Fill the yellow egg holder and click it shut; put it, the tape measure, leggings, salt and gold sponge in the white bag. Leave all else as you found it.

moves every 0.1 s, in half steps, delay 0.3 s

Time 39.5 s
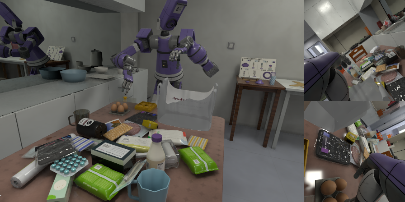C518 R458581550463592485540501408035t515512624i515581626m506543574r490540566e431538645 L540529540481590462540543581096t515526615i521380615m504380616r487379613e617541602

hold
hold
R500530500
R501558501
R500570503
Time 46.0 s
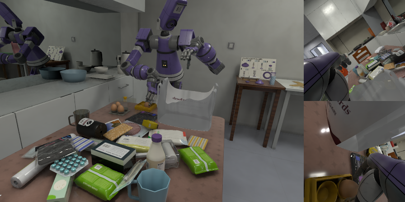C518 R496592560462591485534499406031t515514624i515579625m506543574r490540566e449550639 L550528535480589460540545580096t515526615i521380615m504380616r487379613e622539606

R397490467
R392498466500498500500
R391500467500496500500
R391502467
R387502466500496500500
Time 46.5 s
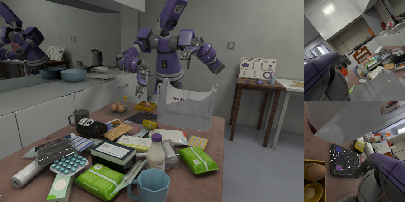C518 R473584553462591485537500407034t515512624i515581625m506543574r490540566e437542642 L550528535480589460540545580096t515526615i521380615m504380616r487379613e622539606

R390502466
R397500467
R436502480500498500500
R475500493
L500500500
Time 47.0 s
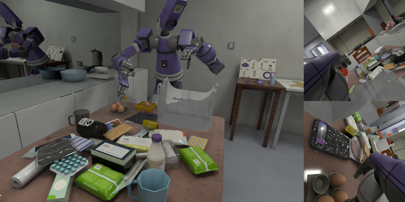C518 R445584544463591484539500408035t515512624i515581625m506543574r490540566e430536644 L550528535480589460540545580096t515526615i521380615m504380616r487379613e622539606

hold
hold
hold
R499528499
R499554499e508514500
R500562500500498500500
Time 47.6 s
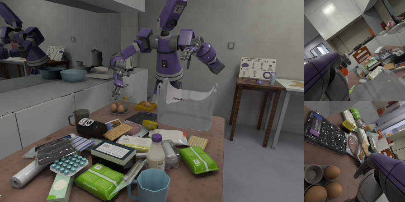C518 R442584543463591484540500408035t515512624i515581625m506543574r490540566e430535644 L550528535480589460540545580096t515526615i521380615m504380616r487379613e622539606

R500554500
R500550500
R500550500
R501532499
hold
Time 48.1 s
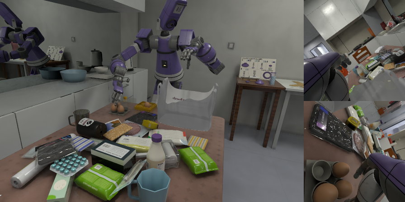C518 R442597543463591484541500409035t515512624i515581625m506543574r490540566e433539643 L550528535480589460540545580096t515526615i521380615m504380616r487379613e622539606

hold
Rt500504500i499497500
R499500501t500509500i499492500
Rt500512500i500488500
Rt500501500i500498500
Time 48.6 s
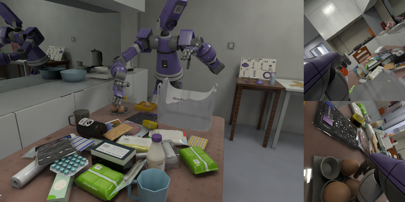C518 R442602543463591484541500409034t515512624i515581625m506543574r490540566e435541643 L550528535480589460540545580096t515526615i521380615m504380616r487379613e622539606

Rt500503499i501496499m500501499r500500499
Rt501509498i502490498m500500497r500500497
Rt501513498i502487498m500500497
Rt501511498i501488498m500500497r500500497
Rt501513497i501486497m500500497r500500497
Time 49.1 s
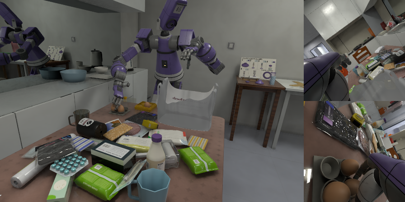C518 R442602543463591484541500409023t515520624i515573625m506544573r490540565e435541643 L550528535480589460540545580096t515526615i521380615m504380616r487379613e622539606

Rt501514497i501485497m500500497
Rm500500497r500500497
R500498500m500500497
R500482500m500500497r500501497
R500460500
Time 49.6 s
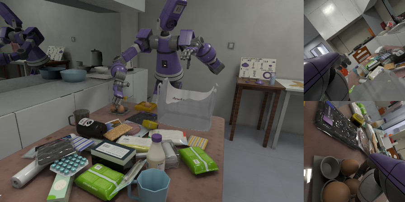C518 R442602543463591484541500409021t515522624i515572625m506543568r490540560e435541643 L550528535480589460540545580096t515526615i521380615m504380616r487379613e622539606

R500430500m500501498
R504410502m500501498r500501499
R517404509
R534422523500502500500
R556452541r500501499e484492515
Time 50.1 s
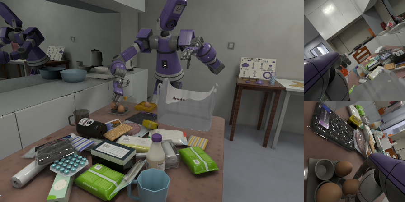C518 R442595543463591484541500409021t515522624i515572625m506544564r490541557e432538644 L550528535480589460540545580096t515526615i521380615m504380616r487379613e622539606

R576482553500502500500e494506517
R588498560500504500500e502518514
R590500559
R590500559501504499500
R587500559
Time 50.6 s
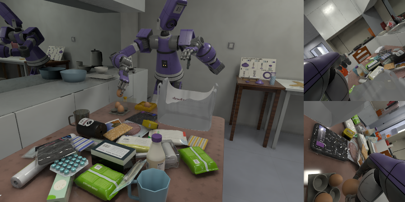C518 R453578551462591483539499408021t515522624i515572625m506544563r490543556e427535647 L550528535480589460540545580096t515526615i521380615m504380616r487379613e622539606

R588504560503504500500
R588506560
R587516559500504500500
R574524551
R547518530e521518494
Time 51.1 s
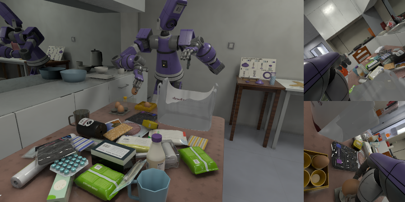C518 R478578568462591485536500407021t515522624i515572625m506544563r490543556e433544648 L550528535480589460540545580096t515526615i521380615m504380616r487379613e622539606

hold
hold
hold
R500522500
R501546501
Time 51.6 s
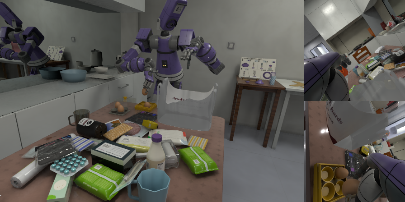C518 R490582577462591485534499406021t515522624i515572625m506544563r490543556e438548647 L550528535480589460540545580096t515526615i521380615m504380616r487379613e622539606

R500558503
R499554501500498500500
R500550500
R500546500t500513498m500501500
R501540501
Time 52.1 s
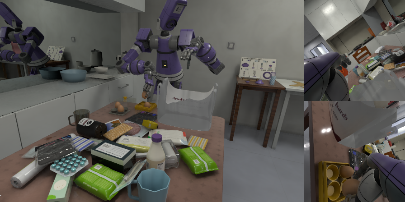C518 R490589577462591486535500406021t515522624i515572625m506544563r490543556e439551650 L550528535480589460540545580096t515526615i521380615m504380616r487379613e622539606

R501526501t500510498i502489498
R500514500t500504499i500497499m500499500
Rt501500500i500501500
R500500500t501499500i500502500
Rt500499500i500502500
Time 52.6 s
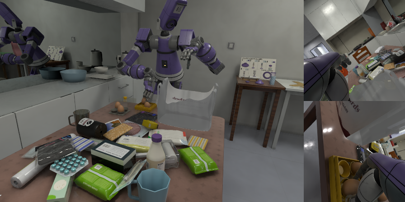C518 R491601577462591485535500406022t515521624i516572625m506545563r490543556e440555653 L550528535480589460540545580096t515526615i521380615m504380616r487379613e622539606

Rt500498500i500502500
Rt500495500i500504500m500500503r500499503
Rm500500506r500499505
Rm500500506r500499505
Rm500500506r500499506
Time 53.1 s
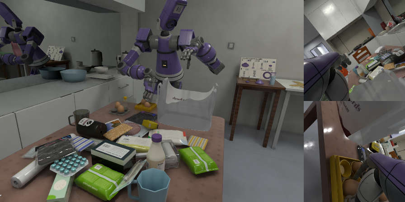C518 R491601577462591485535500406025t515519624i515575625m506544563r490543556e440555653 L550528535480589460540545580096t515526615i521380615m504380616r487379613e622539606

Rt500498500m500499505r500499505
Rt500497500r500499504
Rm500500502
hold
hold
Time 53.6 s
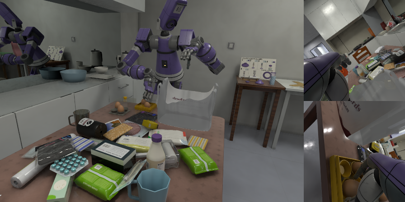C518 R491601577462591485535500406030t515516624i515578625m506543573r490540565e440555653 L550528535480589460540545580096t515526615i521380615m504380616r487379613e622539606

R499458499t500500501e491482487
R494420497t500498500i500503500e483468478
R477410486t500499500
R454436480
R431460466500498500500
R414484457500496500500
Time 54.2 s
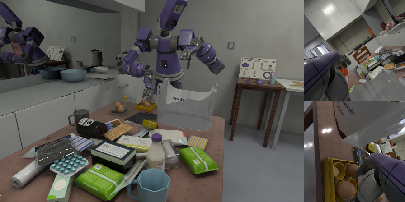C518 R490592577462591485535499406033t515513625i515579625m506544574r490540566e439551651 L550528535480589460540545580096t515526615i521380615m504380616r487379613e622539606

R409498454500496500500
R407500452500496500500
R409502454500496500500
R407502455e474468505
R407502455500496500500
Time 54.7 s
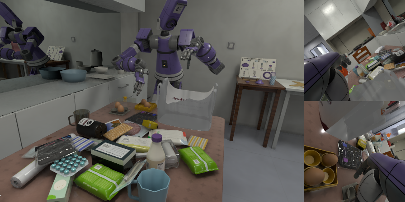C518 R472584568462591485537500407035t515513624i515581625m506544574r490540566e430543652 L550528535480589460540545580096t515526615i521380615m504380616r487379613e622539606

R415502458
R445502472
R478500488497500500500
R500500500
hold
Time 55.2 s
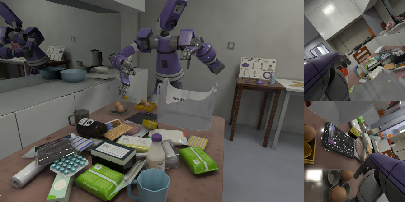C518 R449584556463592484540501408035t515513624i515581625m506544574r490540566e424535652 L550528535480589460540545580096t515526615i521380615m504380616r487379613e622539606

R501504501
R503528500500502500500
R503550500500506500500
R504560502
R503556500
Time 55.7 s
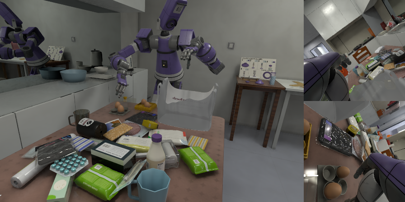C518 R446585554463591483540499408035t515513624i515581625m506544574r490540566e424536652 L550528535480589460540545580096t515526615i521380615m504380616r487379613e622539606

R501554501
R500548500
R500530500
R500512500
hold
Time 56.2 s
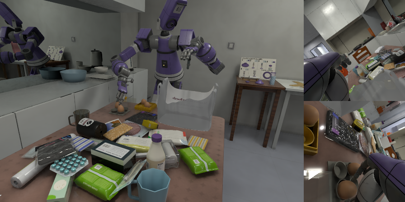C518 R447599554463591484538500407035t515513624i515581625m506544574r490540566e429542652 L550528535480589460540545580096t515526615i521380615m504380616r487379613e622539606

Rt500503500i500497500
Rt500509500i500492500
Rt500512500i500488500
Rt500504500i500495500
Rt501503499i501496499r500500499
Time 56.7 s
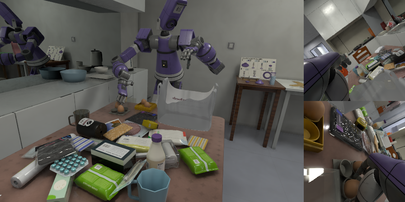C518 R447602554463591484538499407032t515514624i515579625m506544574r490540566e429543653 L550528535480589460540545580096t515526615i521380615m504380616r487379613e622539606

Rt501508498i501491498m500500497r500500497
Rt501514497i501487497
Rm500500497r500500497
Ri502486497m500500497r500500497
Rt501513498m500500497
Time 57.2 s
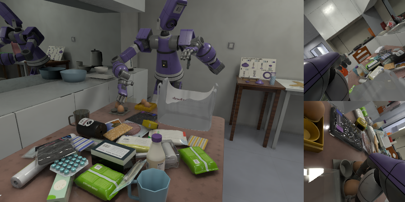C518 R447602554463591484538499407022t515521624i515573625m506544572r490540564e429543653 L550528535480589460540545580096t515526615i521380615m504380616r487379613e622539606

Rm500500497r500500497
R500496500m500500497
R500480500m500500497r500501497
R500456500
R499424499m500501497e478466496
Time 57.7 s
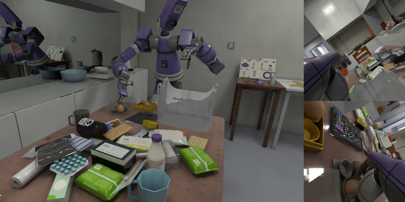C518 R447602554463591484538499407021t515521624i516572625m506544567r490540559e429543653 L550528535480589460540545580096t515526615i521380615m504380616r487379613e622539606

R503404500r500501499e475458493
R524410508e482466492
R550426513
R577458522503502500500t501514497r500501499
R597482525500504500500
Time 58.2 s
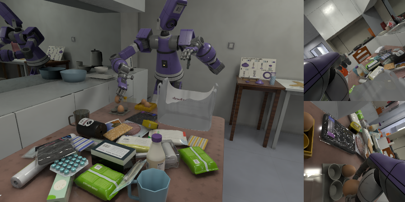C518 R447588555462591484538499407022t515521624i516572625m506545563r490541557e425537652 L550528535480589460540545580096t515526615i521380615m504380616r487379613e622539606

R609500530
R608504529500502500500
R602514528
R591524525501502501500e545526475
R559520517
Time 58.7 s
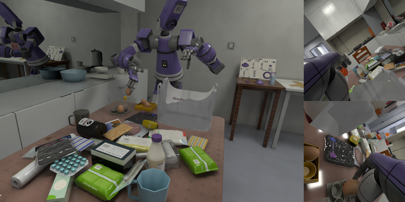C518 R470578561462591484536499407022t515521624i516572625m506545563r490543556e431540647 L550528535480589460540545580096t515526615i521380615m504380616r487379613e622539606

hold
R501502501501500499500
hold
hold
R499524501
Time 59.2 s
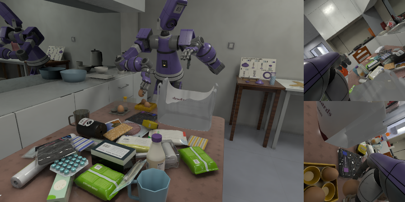C518 R485582566462591485535500406022t515521624i516572625m506545563r490543556e437544643 L550528535480589460540545580096t515526615i521380615m504380616r487379613e622539606

R499546501500502500500
R499556501
R500552500
R500552500
R501548499
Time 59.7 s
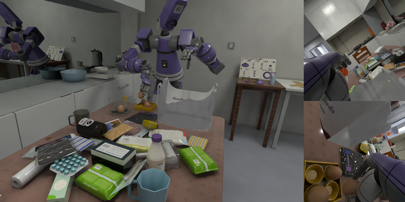C518 R485588566462591486534500406022t515521624i516572625m506545563r490543556e439547645 L550528535480589460540545580096t515526615i521380615m504380616r487379613e622539606

R501536499
R500526500t501510498i500490498
R500514500t501503500i500497500
Rt500499500i500501500
Rt500499500i501501500
